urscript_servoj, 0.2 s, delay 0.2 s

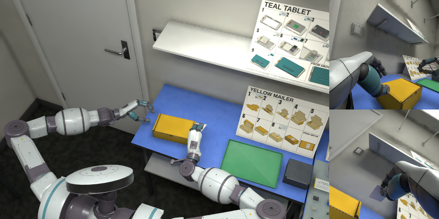R joints 129 66 -115 136 148 74 -70, 735 -214 959, 90 4 -44, 44 2 90, 0, tips 22 50 153, 30 66 154, 6 65 155. L joints 123 61 -102 112 70 9 53, 764 74 923, 13 -84 -52, -80 22 -56, 34, tips 21 -31 154, 30 -85 154, 6 -85 155. Torso joints 279. Base. Camera -277 -493 2487, 56 25 -79, 34 -94 -6
servoj([2.2579, 1.1564, -2.0009, 2.3792, 2.5868, 1.2859, -1.2209]) # right
rq_move(255) # right
set_thumb([0.022, 0.050, 0.153]) # right
set_index([0.030, 0.066, 0.154]) # right
set_middle([0.006, 0.065, 0.155]) # right
servoj([2.1448, 1.0629, -1.7753, 1.9527, 1.2231, 0.1488, 0.9257]) # left
rq_move(183) # left
set_thumb([0.021, -0.031, 0.154]) # left
set_index([0.030, -0.085, 0.154]) # left
set_middle([0.006, -0.085, 0.155]) # left
set_torso([0.279])
set_base([0.000, 0.000, 0.0000])

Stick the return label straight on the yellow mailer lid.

servoj([2.2105, 0.9759, -1.9699, 2.3408, 2.6278, 1.4158, -1.2487]) # right
set_thumb([0.022, 0.056, 0.151]) # right
set_index([0.029, 0.062, 0.153]) # right
set_middle([0.006, 0.062, 0.153]) # right
servoj([2.1403, 1.0613, -1.7764, 1.9502, 1.2227, 0.1516, 0.9242]) # left
set_middle([0.006, -0.085, 0.154]) # left
set_torso([0.281])
set_base([0.000, 0.000, -0.0002])
